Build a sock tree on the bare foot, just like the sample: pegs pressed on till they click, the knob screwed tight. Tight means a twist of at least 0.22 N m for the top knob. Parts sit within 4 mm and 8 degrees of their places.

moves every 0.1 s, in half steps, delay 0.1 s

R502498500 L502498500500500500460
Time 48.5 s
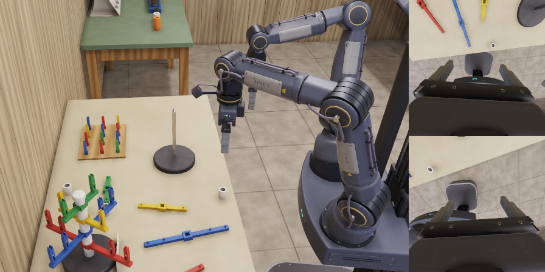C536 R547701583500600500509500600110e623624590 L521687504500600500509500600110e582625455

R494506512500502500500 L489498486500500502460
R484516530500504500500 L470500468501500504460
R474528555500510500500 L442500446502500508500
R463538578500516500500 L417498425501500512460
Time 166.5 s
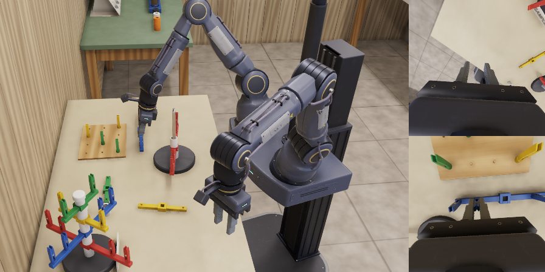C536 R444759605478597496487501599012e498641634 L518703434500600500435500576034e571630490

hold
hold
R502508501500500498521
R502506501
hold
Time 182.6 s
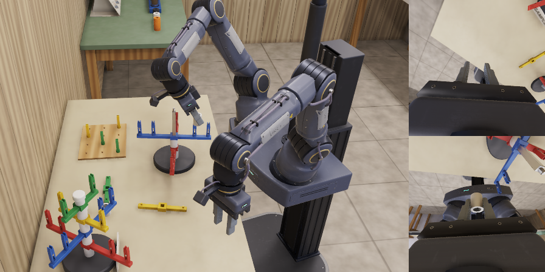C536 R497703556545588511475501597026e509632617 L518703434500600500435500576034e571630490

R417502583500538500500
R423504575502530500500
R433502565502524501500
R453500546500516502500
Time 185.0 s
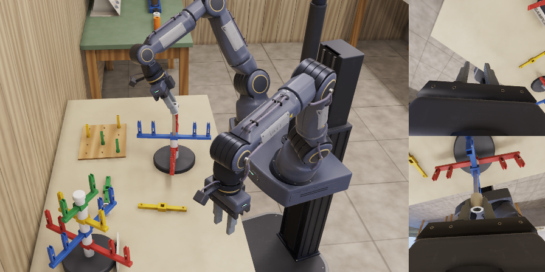C536 R481711577547588496508500600026e510631628 L518703434500600500435500576034e571630490

R502576500e468520493
R502582500
R502566500
R502546501
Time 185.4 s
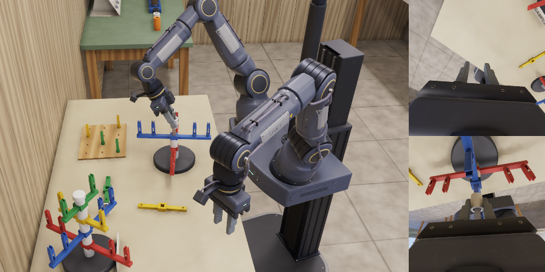C536 R481727577547588496508500600026e503635626 L518703434500600500435500576034e571630490

R502530501
R500520502
R500510502
hold
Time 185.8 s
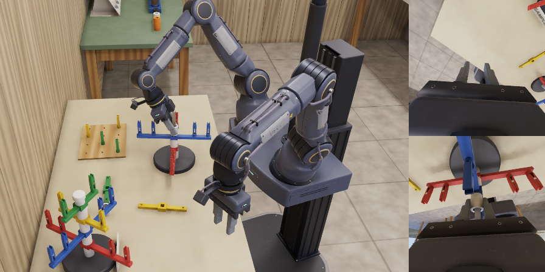C536 R481734577547588496508500600026e500637625 L518703434500600500435500576034e571630490

hold
hold
R502496501500500500522
hold
R500496502
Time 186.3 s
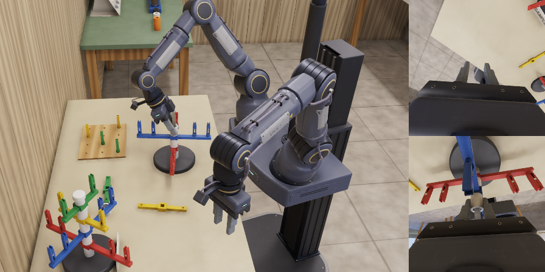C536 R481733577547588496508500600026e500637625 L518703434500600500435500576034e571630490

hold
R500496500
R498494500500500500490
R490478502
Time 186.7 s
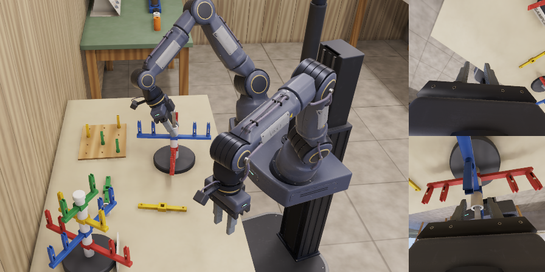C536 R481733577547588496508500600048e500637625 L518703434500600500435500576034e571630490

R479460505
R464442514499500502500
R449438528499498504500
R430448553500496510500
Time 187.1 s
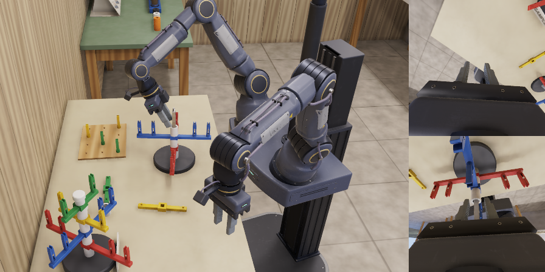C536 R475723579546589496508501600033e502636626 L518703434500600500435500576034e571630490

R413460578502492516500
R406476590503490520500
R401488593502490524500
R402502591500488527500
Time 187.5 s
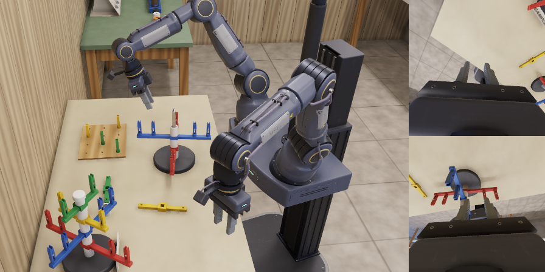C536 R455716596534594499502500600033e502637630 L518703434500600500435500576034e571630490

R402514589501488529500
R405532584500488527500
R406550581500488527500
R420574570498490525500
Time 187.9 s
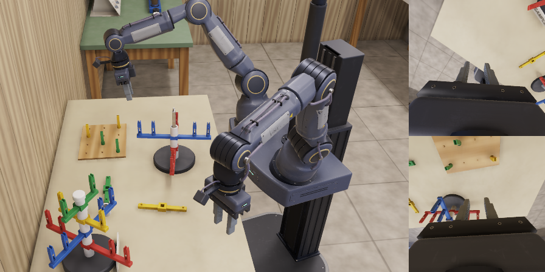C536 R431722617513599501492500600033e496642635 L518703434500600500435500576034e571630490

R439592553497492523500
R456592539498494517500
R471576523500496510500
R484560512
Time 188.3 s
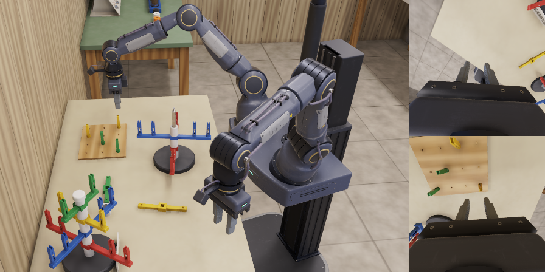C536 R420739625502600500488501599033e491648638 L518703435500600500435500576034e571630490

R497542505
R502522501499500502500
hold
hold
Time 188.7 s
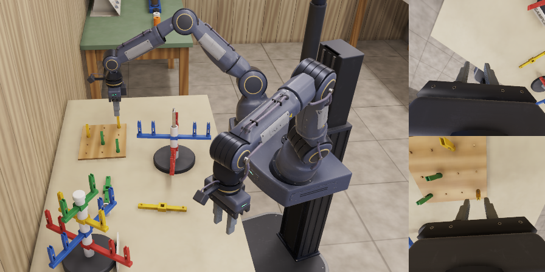C536 R419747626500600499487501599033e488652638 L518703435500600500435500576034e572630490

hold
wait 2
R503528503
R503556505500502500500
R501562506
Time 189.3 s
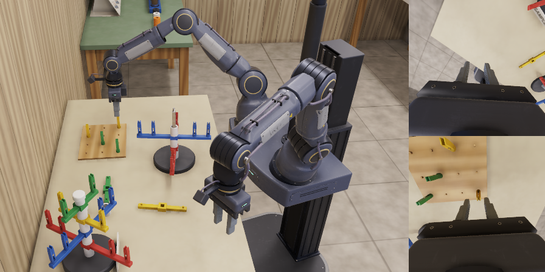C536 R419749626500600499487501599033e487653638 L518703434500600500435500576034e571630490

R501548504500502502467
R502530501
R502512501500500500500e493512506
hold
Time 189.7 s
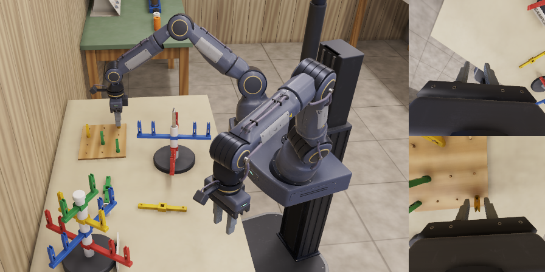C536 R419760627500600500489500599033e484657638 L518703434500600500435500576034e571630490

hold
hold
hold
hold
R502498500
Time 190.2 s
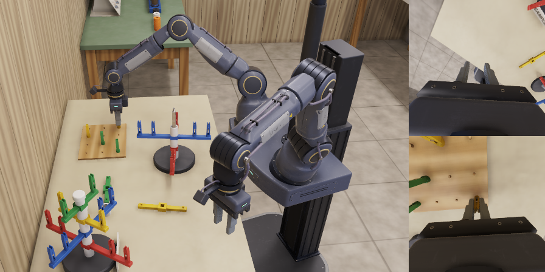C536 R419760627500600500488500599012e484658639 L518703434500600500435500576034e571630490

hold
R502498500
hold
R502498500
hold
R502484500
R502460501
R504444472500494500500
R507442416500486500500
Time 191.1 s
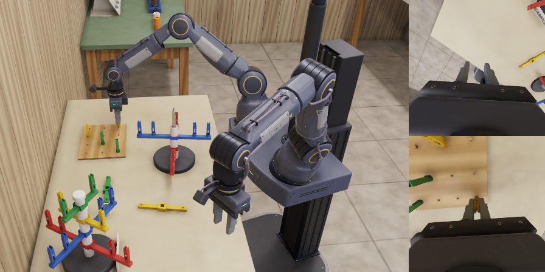C536 R419755627500600500488500599012e486654638 L518703435500600500435500576034e571630490

R510444376502476500500
R514448376502470500500
R525454377500468500500
R537466378498464500500
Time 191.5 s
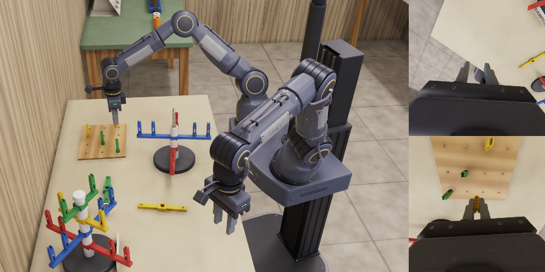C536 R421744605500600500472500596012e487651630 L518703434500600500435500576034e571630490

R548478380498460500500
R554486389500460500500
R562492389500458498500
R567496390500456498500
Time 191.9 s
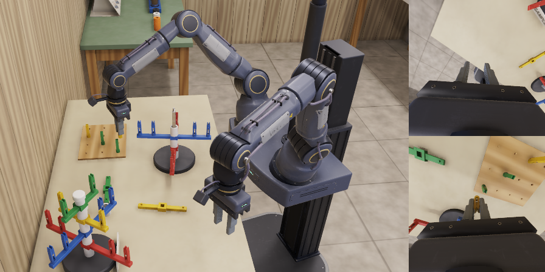C536 R431739579500600500446500584012e489647620 L518703434500600500435500576034e571630490

R569500391500456500500e502502456
R569500391498454500500
R570502393498456500500
R574502394500458500500
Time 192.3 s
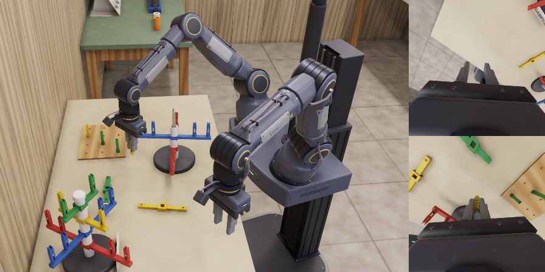C536 R447739551500600500418500557012e491648607 L518703434500600500435500576034e571630490

R577502400500460500500
R583506405498460500500
R591510413498464500500
R603514421500466500500
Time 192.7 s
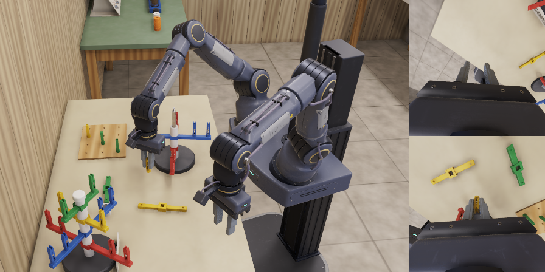C536 R462740531500600500406500533012e493649597 L518703434500600500435500576034e571630490

R600516434500472500500
R597518440498476499500
R576526458498484499500
R548540476500492500500e501522467
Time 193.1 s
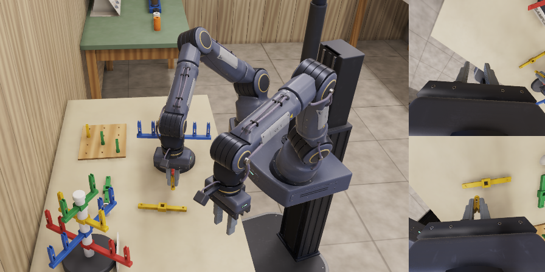C536 R487745514500600500400500509012e499651582 L518703434500600500435500576034e571630490

R519546492
R508544498
R502530501
hold
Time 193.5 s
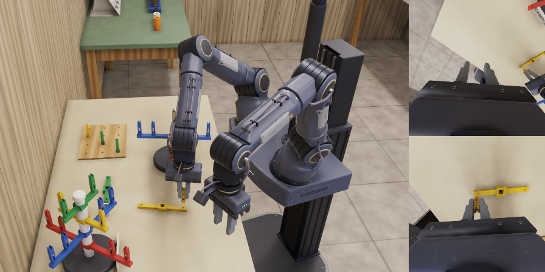C536 R491754512500600500400500507012e498655578 L518703434500600500435500576034e571630490

R501502504
hold
R500498502
hold
hold
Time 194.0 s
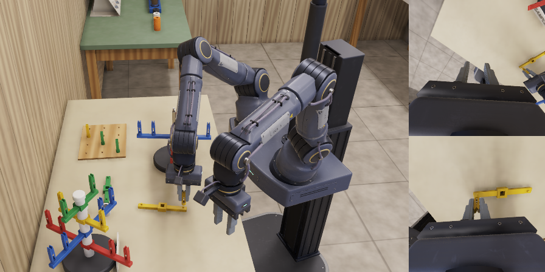C536 R491755512500600500400500508012e497655578 L518703434500600500435500576034e571630490

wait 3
R501498504
hold
R501500504
hold
hold
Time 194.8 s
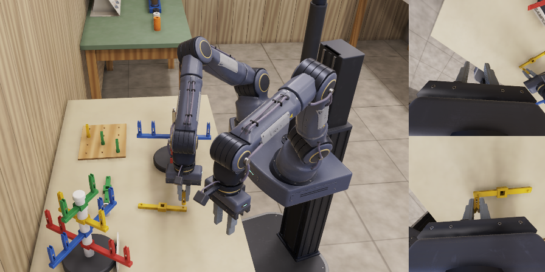C536 R491755512500600500400500508012e497655579 L518703434500600500435500576034e571630490

R499506502498500500500
R498512500496500501500
R499516502
R499514502
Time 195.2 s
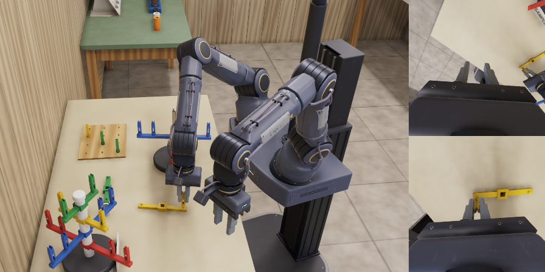C536 R490758512500600498400500508012e497656578 L518703434500600500435500576034e571630490

R500514502
R500514502
hold
R500506502
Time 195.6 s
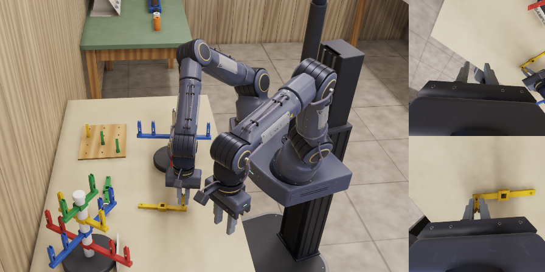C536 R490759512500600498400500508012e497657578 L518703434500600500435500576034e571630490

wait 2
R500504502500500500521
R500502502
hold
R500500502
R500498502
R500492502
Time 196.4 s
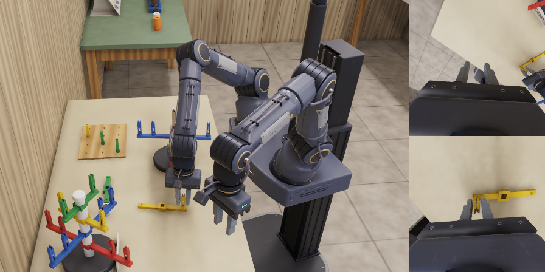C536 R490760512500600499400500508027e496657577 L518703434500600500435500576034e571630490

R502474501
R504454501
R500434502
R491428512498502500500
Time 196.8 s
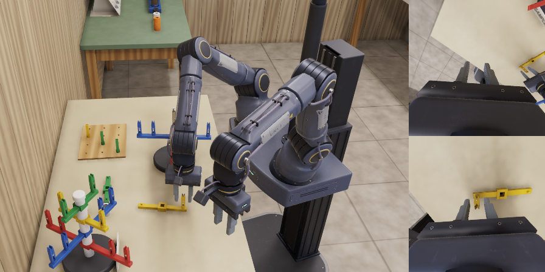C536 R490754512500600498400500508033e497655579 L518703434500600500435500576034e571630490

R456446549498510500500
R422474586498518499500
R404488600496526499500
R407494594496532501500
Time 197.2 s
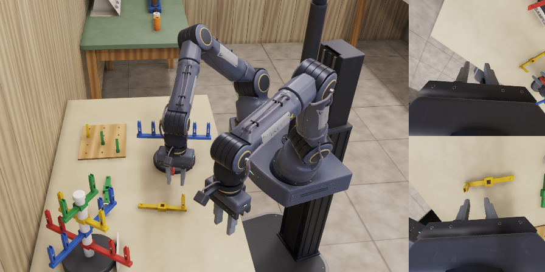C536 R481743521500600497401500515033e496648591 L518703434500600500435500576034e571630490

R410496591497538503500
R414496588495540503500
R411496593495542503500
R409496595495544503500e487504558
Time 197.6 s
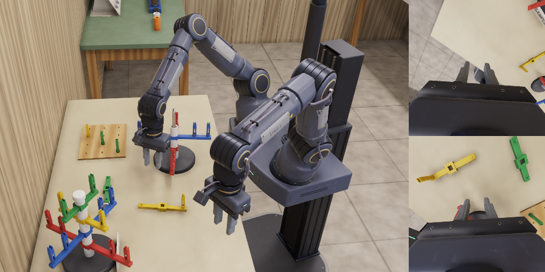C536 R461742541497600494409500541033e493645605 L518703434500600500435500576034e571630490

R410494589495544503500e487508550
R405494588495544505500
R405496594495546505500
R411498593497546505500
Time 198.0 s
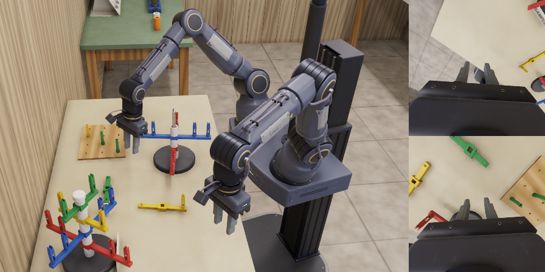C536 R440742561492599491428500569033e491646617 L518703434500600500435500576034e571630490

R407500596497544505500
R408500589497542505500
R408498591497540507500
R410496591499536506500
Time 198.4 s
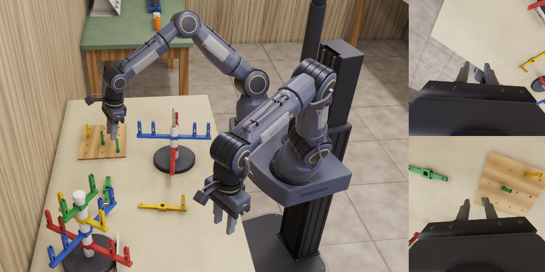C536 R416742584485599493459501591033e486651624 L518703434500600500435500576034e572630490

R410494591499534506500
R412496588499530506500
R427504575499520504500
R444514558500514502500
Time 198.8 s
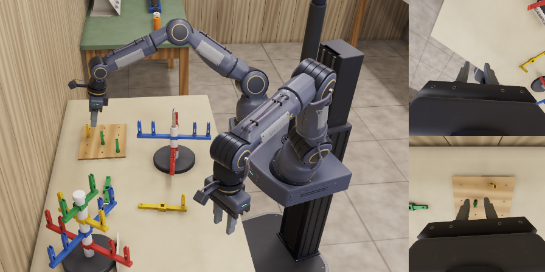C536 R399741601481598496480500598033e481659626 L518703434500600500435500576034e572630490

R468522532500508502500
R490526511
R500516502
R502506501
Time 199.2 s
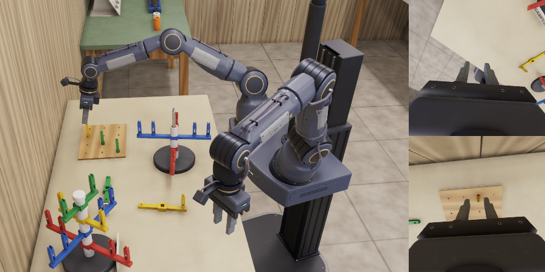C536 R390746609480598497487500599033e476667627 L518703434500600500435500576034e572630490

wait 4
R502498500
R501498498
hold
hold
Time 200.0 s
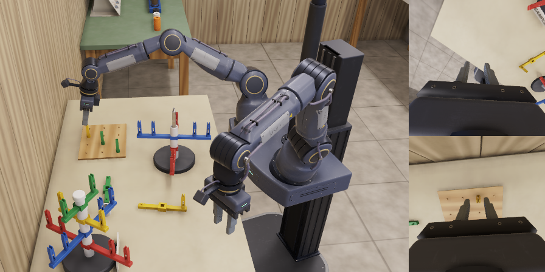C536 R390747609479598497487500599033e476667626 L518703434500600500435500576034e572630490

hold
R505528503
R505558505
R505566505
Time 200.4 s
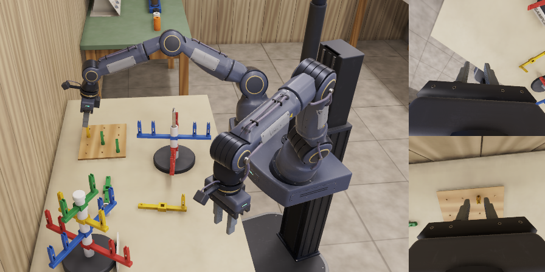C536 R391753609480598497487500599033e475670627 L518703434500600500435500576034e572630490

R503548503500500500467
R502526501
R502510501
hold
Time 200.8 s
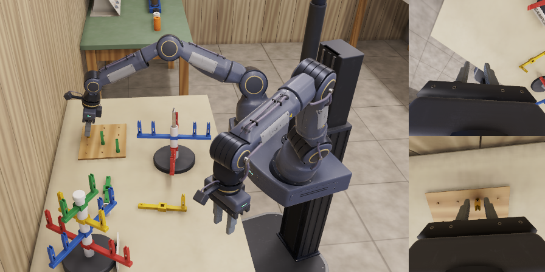C536 R391760609480598497487500599033e474673626 L518703434500600500435500576034e572630490

hold
hold
hold
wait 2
R502472500
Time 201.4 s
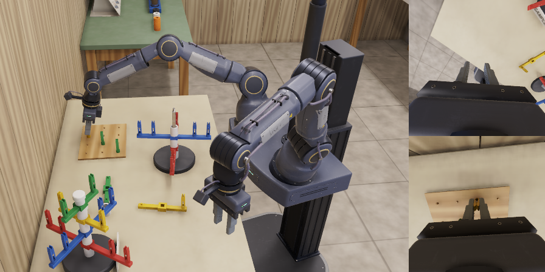C536 R391760610480598497487500599012e474673627 L518703434500600500435500576034e572630490

R508446492
R533428455500488500500
R560428414500474500500
R572434395500464500500e538434485
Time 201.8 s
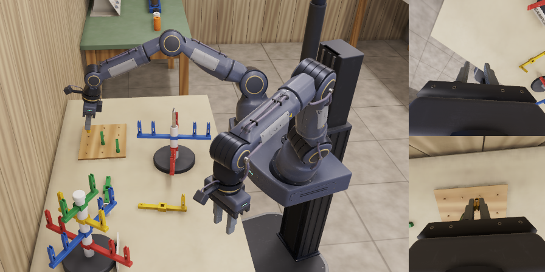C536 R393751606480598496483500599012e477666626 L518703435500600500435500576034e572630490

R573450392500458500500e530452487
R572468395500454500500
R572480395500452498500
R573488391500448498500
